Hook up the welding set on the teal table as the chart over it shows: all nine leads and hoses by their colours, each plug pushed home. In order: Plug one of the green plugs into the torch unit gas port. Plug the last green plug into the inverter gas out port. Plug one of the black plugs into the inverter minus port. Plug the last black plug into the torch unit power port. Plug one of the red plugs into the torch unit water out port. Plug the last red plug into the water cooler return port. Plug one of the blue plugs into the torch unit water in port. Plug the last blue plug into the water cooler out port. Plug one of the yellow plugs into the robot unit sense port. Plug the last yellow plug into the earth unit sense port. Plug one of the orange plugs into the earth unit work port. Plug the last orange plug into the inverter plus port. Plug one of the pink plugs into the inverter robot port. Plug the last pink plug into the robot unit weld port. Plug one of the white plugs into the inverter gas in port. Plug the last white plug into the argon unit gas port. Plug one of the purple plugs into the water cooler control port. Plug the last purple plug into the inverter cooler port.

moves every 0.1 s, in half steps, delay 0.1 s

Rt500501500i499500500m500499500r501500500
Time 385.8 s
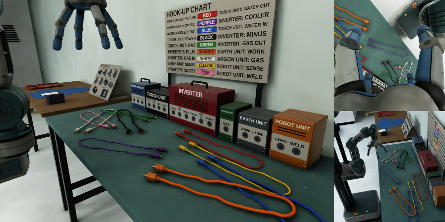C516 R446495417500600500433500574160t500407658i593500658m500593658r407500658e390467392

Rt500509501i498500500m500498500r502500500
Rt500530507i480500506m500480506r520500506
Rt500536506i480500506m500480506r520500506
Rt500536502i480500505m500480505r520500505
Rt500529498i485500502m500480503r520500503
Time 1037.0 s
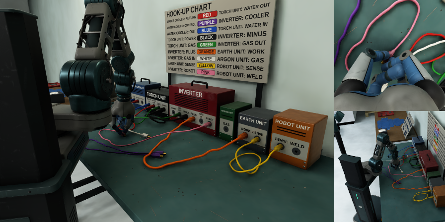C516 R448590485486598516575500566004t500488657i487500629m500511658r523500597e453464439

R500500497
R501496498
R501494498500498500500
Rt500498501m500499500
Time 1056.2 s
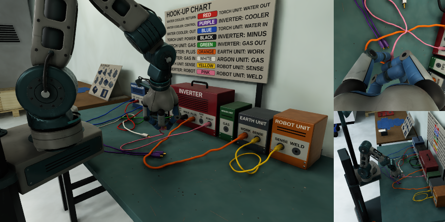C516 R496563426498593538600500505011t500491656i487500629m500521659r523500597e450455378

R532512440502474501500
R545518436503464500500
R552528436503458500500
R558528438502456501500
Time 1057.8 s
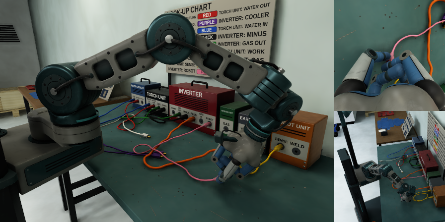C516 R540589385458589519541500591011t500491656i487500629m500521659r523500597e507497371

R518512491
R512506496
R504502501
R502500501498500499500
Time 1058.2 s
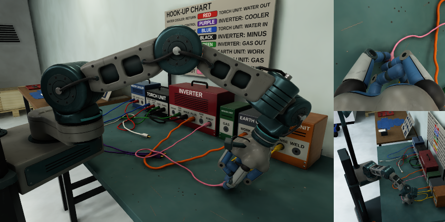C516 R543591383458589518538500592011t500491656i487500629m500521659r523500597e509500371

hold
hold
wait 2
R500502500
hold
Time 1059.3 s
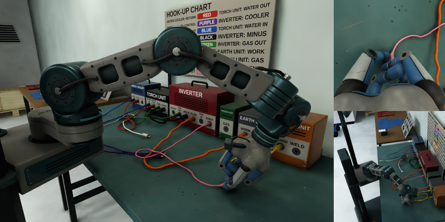C516 R543591383458589517538500592011t500491656i487500629m500521659r523500597e509500371

Rt500492499m500505499
hold
Rt500491500i499500500m500504500
Rt500494501i499500500m500499499
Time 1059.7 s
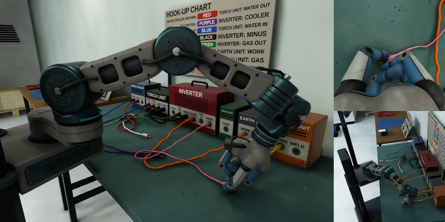C516 R543591383458589517538500592022t500484655i487500629m500525658r523500597e509500371

Rt500496502i500500499m500497500
Rt500499502i500500499
hold
Rt500500501
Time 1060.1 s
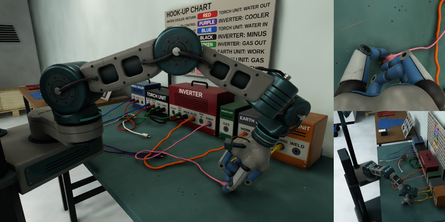C516 R543591383458589517538500592025t500478657i488500629m500522658r523500597e509500371

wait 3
R498478503500502500500
R497460505500506500500
R498464503500518500500
R497482500500532500500
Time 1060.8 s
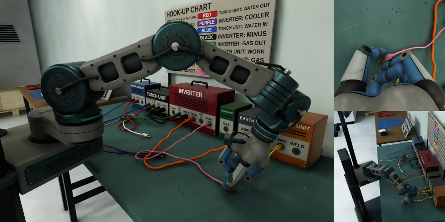C516 R543586384459589518541500591025t500478657i488500629m500522658r523500597e508495371

R497490498502542501500
R494490498502546501500
R496488499500550500500
R496488499500552500500
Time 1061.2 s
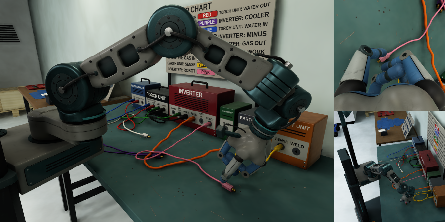C516 R542584384466589530566500575025t500478657i488500629m500522658r523500597e505489368

R493486500502558501500
R492486501503560500500e462464474
R492486501503562500500
R491486503503564500500
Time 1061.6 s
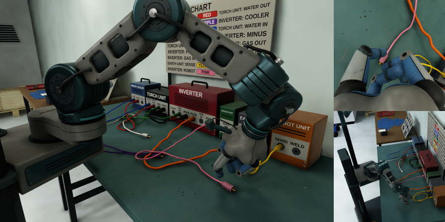C516 R542581385479589540589500546025t500478657i488500629m500522658r523500597e500483365

R491488506502566501500
R491488506503566500500
R489492505504564501500
R488488506506564499500
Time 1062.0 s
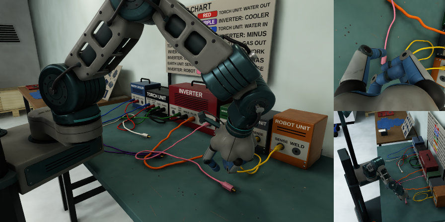C516 R540579386500588547600500501025t500478657i488500629m500522658r523500597e490474363

R489488509504564498500
R489486509504564498500
R488490511504564498500
R488492511505564496500
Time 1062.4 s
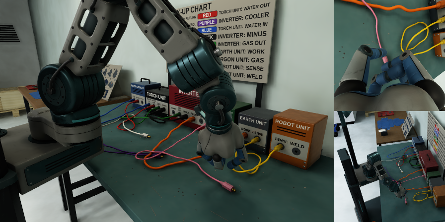C516 R539576388525587543587500450025t500478657i488500629m500522658r523500597e479464367

R486492512505564496500
R488492514503564495500e462474537
R489494512503556495500e466480535
R490496510503548495500e471486528
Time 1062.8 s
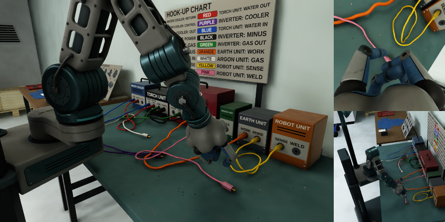C516 R537575390543585532560500420025t500478657i488500629m500522658r523500597e473459373

R492498511502546494500e470492523
R492500511502546494500e468498522
R490498515502546494500e471500528
R491500516501550491500e482504543
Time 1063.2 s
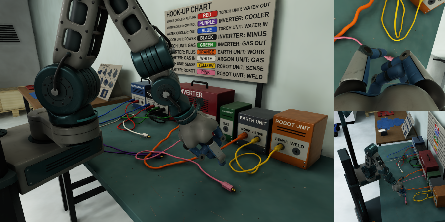C516 R535575392555582514525500403025t500478657i488500629m500522658r523500597e465457379

R492502519500558490500e496510565
R492504519498564489500e508518586
R495504518496564488500
R496510519495562487500
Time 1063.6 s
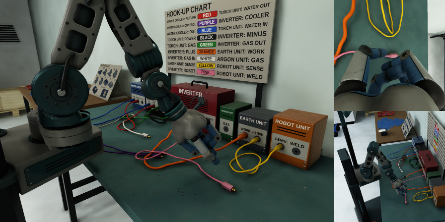C516 R533575394562579494490500401025t500478657i488500629m500522658r523500597e465459390

R497514518495560487500
R496508512494558488500e495554567
R496506509492554490500e486560544
R491508506491550491500e503554551
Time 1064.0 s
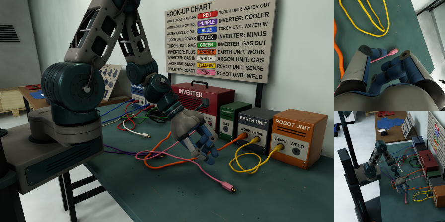C516 R533576397559572462446501416025t500478657i488500629m500522658r523500597e467470410

R501512513491542492500e517552553
R504520512492536494500e513558541
R498522503493526495500e508556527
R499516502497516498500e502540514
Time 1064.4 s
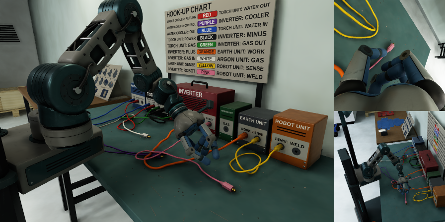C516 R533578398550567444426500433025t500478657i488500629m500522658r523500597e470478417

R500508503498508499500e499520504
hold
hold
hold
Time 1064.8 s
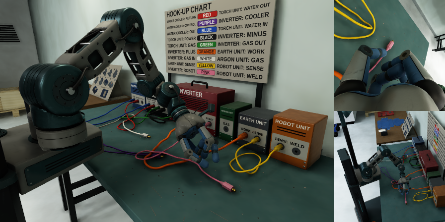C516 R532581398546565439420500439025t500478657i488500629m500522658r523500597e470483419

R513506485
R526514467
R534520458
R534522458
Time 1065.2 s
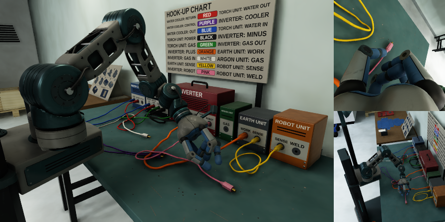C516 R535582394546565439420500439025t500478657i488500629m500522658r523500597e472484418

R531524463
R527526468
R520528478
R513528485
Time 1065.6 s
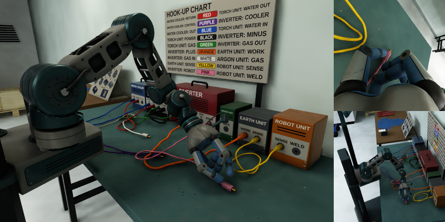C516 R541587387546565439420500440025t500478657i488500629m500522658r523500597e478488415

R507524490
R503518495
R501510498
R500504500
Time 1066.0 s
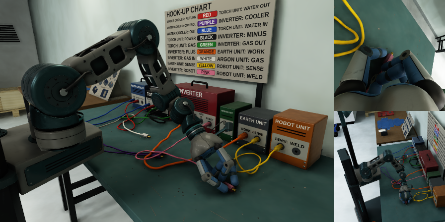C516 R543592384546565439421500439025t500478657i487500629m500522658r523500597e481492415

hold
hold
R500502500i500500501
Rt500508500m500491498
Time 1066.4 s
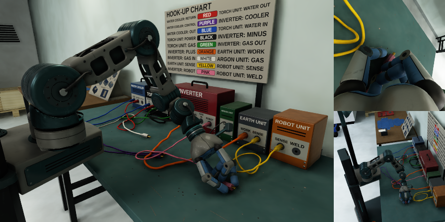C516 R543592384546565440421500439025t500478657i487500628m500522658r523500597e481492414

Rm500490497
Rm500490496
Rt500503500m500488494
Rt500505499
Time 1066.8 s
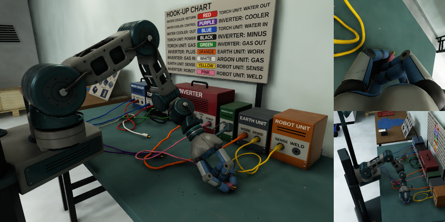C516 R543592384546565440421500439013t500484658i487500628m500517657r523500597e481492414

Rt500506498
Rt500508497
Rt500509496
Rt500510495
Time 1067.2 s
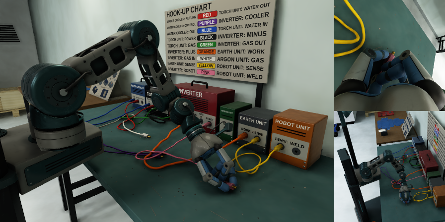C516 R543592384546565440421500439012t500485659i487500629m500516656r523500597e481492414

hold
hold
R501486496
R501470491
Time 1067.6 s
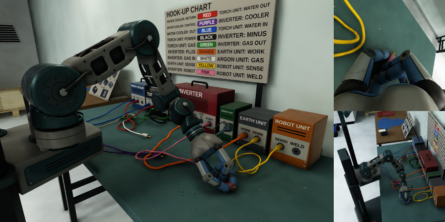C516 R543592384546565440421500439012t500486658i487500629m500516657r523500597e481491414

R506456485500490500500t500501499
R511454481502478501500
R523456474502470501500t500502498
R535460471503464502500t500506496
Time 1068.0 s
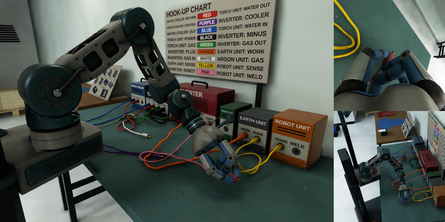C516 R545584381552566445427500431012t500483659i487500629m500514656r523500597e478485409

R546466469502458504500t500510495
R553468466502454504500t500513494
R563472466502450504500e484474411
R570476466503448502500e490480405
